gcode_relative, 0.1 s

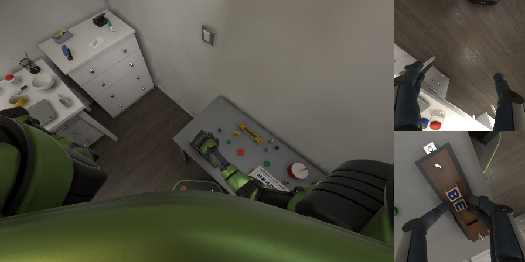R 363 -46 62, -12 8 -99, -47 88 12, 33, tips 0 -29 145, 12 22 147, -12 21 147. L 251 741 262, 0 0 -100, -100 0 0, 126, tips 0 75 145, 12 -74 147, -12 -74 147. Base. Camera 91 8 1029, 39 3 -92, 8 -100 0

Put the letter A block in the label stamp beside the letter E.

T1 G91 G1 X-0.3 Y-1.1 Z7.8 A0.0 B0.0 C-0.2 S29.0
T1 M100 (thumb) 0.0 2.7 -0.2
